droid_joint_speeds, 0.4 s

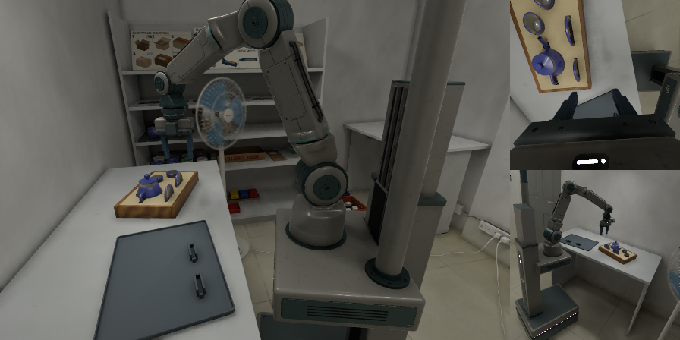R joints -9 16 -34 104 10 62 58, 489 -153 985, 0 0 -100, -100 -6 0, 66. Torso joints 430. Base. Camera 164 628 1244, 9 -93 -36, -100 -9 -1

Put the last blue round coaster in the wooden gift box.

[-0.01, -0.03, 0.00, 0.03, -0.01, -0.02, 0.02, 0.00, 0.000, 0.000, 0.000, 0.000]
